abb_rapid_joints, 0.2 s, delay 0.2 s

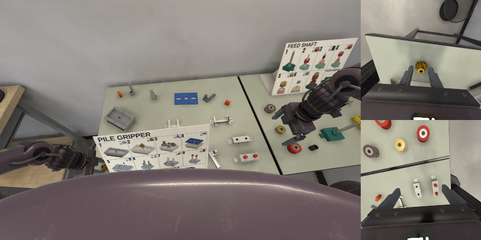R joints 120 89 -131 113 -80 -3 -157, 360 -422 193, 0 1 -100, -100 0 0, 110. L joints 71 93 -123 114 -36 -6 20, 249 372 31, 3 -21 -98, 99 15 0, 40. Torso joints 849. Base. Camera 119 -1 722, 48 -1 -88, -1 -100 0
T_ROB_R: MoveAbsJ [120.2,88.7,-130.9,113.0,-79.7,-3.3,-156.5], vmax, fine, tool0;
T_ROB_R: g_MoveTo 110.0;
T_ROB_L: MoveAbsJ [71.1,92.9,-122.6,114.1,-36.4,-6.4,20.2], vmax, fine, tool0;
T_ROB_L: g_MoveTo 39.7;
Set_torso [849.1];
Set_base [0.0,0.0,0.0];

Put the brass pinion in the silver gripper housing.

T_ROB_L: MoveAbsJ [70.8,92.4,-122.8,113.8,-35.9,-6.4,20.3], vmax, fine, tool0;
T_ROB_L: g_MoveTo 0.0;
